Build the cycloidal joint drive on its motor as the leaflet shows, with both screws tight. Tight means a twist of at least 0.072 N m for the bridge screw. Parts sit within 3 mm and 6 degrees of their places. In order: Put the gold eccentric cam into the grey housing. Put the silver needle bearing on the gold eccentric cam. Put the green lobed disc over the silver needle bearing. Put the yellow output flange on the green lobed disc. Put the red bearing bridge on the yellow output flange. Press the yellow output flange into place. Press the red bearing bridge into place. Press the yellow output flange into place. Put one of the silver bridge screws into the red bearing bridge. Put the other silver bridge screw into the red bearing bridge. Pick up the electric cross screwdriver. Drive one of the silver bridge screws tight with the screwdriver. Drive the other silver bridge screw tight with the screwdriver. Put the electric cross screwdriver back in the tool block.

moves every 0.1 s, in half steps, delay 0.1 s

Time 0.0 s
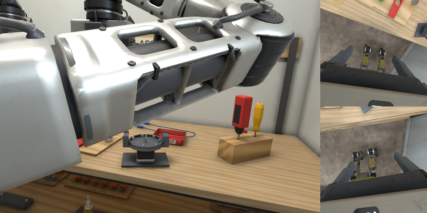C512 R471517354500600500599500485110e525495318 L400513392500600500599500485110e338484364

hold
B503500505
B512500517
B525501533
L497502505 B536502547
R498502507 B543502558
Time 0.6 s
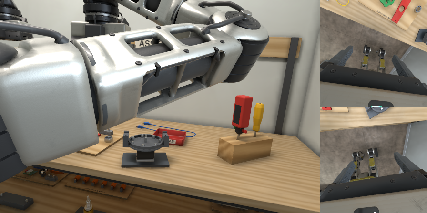C512 R465517369500600501600500494110e522495338 L390513400500600500600500494110e331484367

B548502565
R498500500 L498500500 B550503568
B548503565
B542503558
B534502548
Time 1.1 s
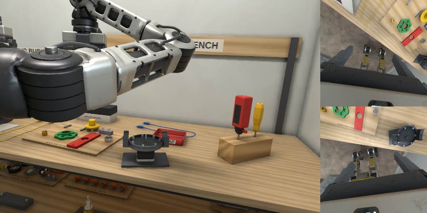C512 R441517407500600500598500519110e503495391 L360514419500600500598500519110e312484372

R502498496 B525501534
L504500498 B513500518
hold
R504498496
hold
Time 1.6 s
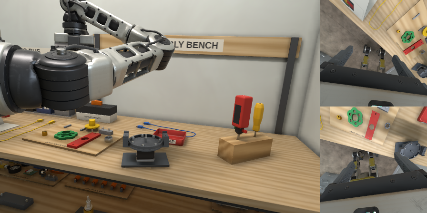C512 R433517415500600500597500525110e497495404 L353513422500600500597500525110e307484373

L500500502
hold
hold
E498499
E481490
E451474
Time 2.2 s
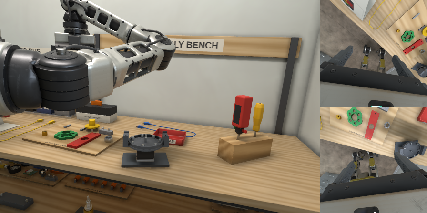C512 R433517415500600500597500525110e497495404 L353513422500600500597500525110e307484373

E419457
E398446
E396445
E415455
E448472
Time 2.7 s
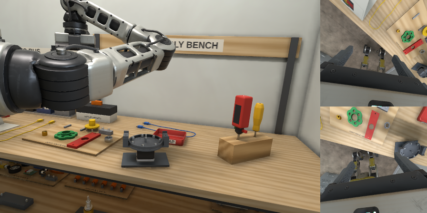C512 R433517415500600500597500525110e497495404 L353513422500600500597500525110e307484373

hold
hold
hold
hold
hold
hold
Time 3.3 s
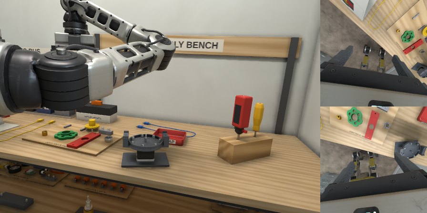C512 R433517415500600500597500525110e497495404 L353513422500600500597500525110e307484373

R492516515500514500480e498496501
R481532533500530500464e494490501
R473544544500544500500e489482501
R469550548500554500490e483476502
R466550547501560502500
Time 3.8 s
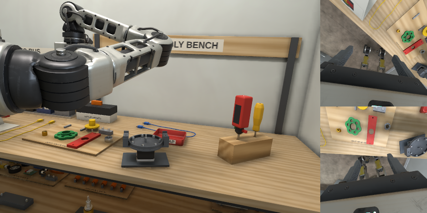C512 R428526424501600500600499493064e494491405 L353513422500600500597500525110e307484373

R465548546501562502491
R466546543502560499500e469504519
R468544538502560499493
R468542533501560502500
R467542531501560502495
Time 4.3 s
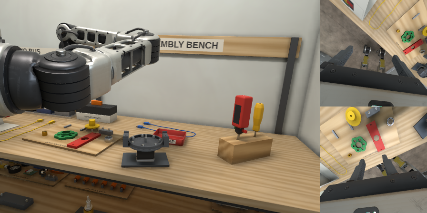C512 R419539435500600500579500439048e486493410 L353513422500600500597500525110e307484373

R465540528500562500500
R461540525502562499500
R460542523503560501500
R461544521501560502500e462506514
R459544517500562500500
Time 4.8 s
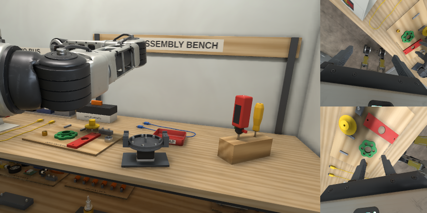C512 R409551442501600500532500405043e475496414 L353513422500600500597500525110e307484373

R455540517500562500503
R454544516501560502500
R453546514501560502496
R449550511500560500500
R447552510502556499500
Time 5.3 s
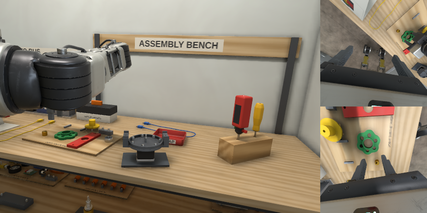C512 R395563446500600499474499404043e461501418 L353513422500600500597500525110e307484373

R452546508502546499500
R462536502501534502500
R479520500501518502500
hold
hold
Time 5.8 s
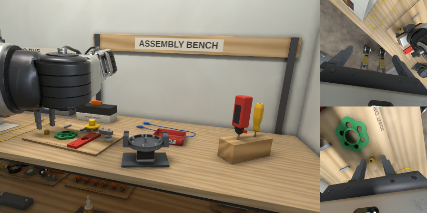C512 R387572447500600499449500414043e452505419 L353513422500600500597500525110e307484373

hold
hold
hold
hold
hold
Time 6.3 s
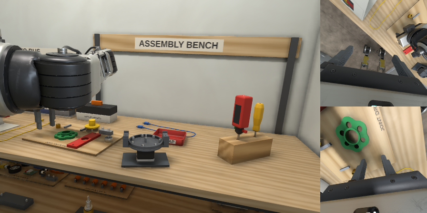C512 R387571447500600500449500414043e452505419 L353513422500600500597500525110e307484373

hold
R500496530503500505500
R498492560507500512500
R497492583509500518500
R498496594512500518500
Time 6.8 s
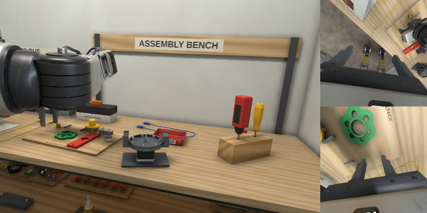C512 R387570459492600504449499414043e452506419 L353513422500600500597500525110e307484373

R498506581511500517500
R497512558509500513500
R498510530
R500502509502500504500
R500500500
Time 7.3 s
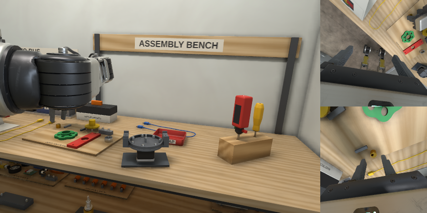C512 R387572472482598510449500414043e450510419 L352513422500600500597500525110e307484373

hold
hold
hold
R499500498
R498500496
hold
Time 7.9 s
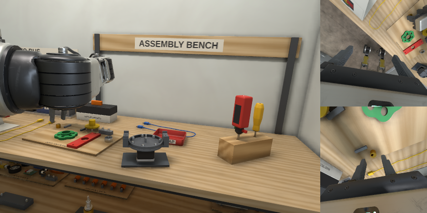C512 R386572472482598510449500414043e450510419 L353513422500600500597500525110e307484373

hold
hold
R499506503500514500495
R501512502500530500491
R501520502500534500500
R502524504500530500500
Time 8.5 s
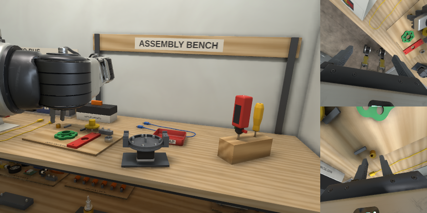C512 R386573472484598513437500422034e450511419 L353513422500600500597500525110e307484373

R501522502500518500500
R501516502
R500510500
hold
hold
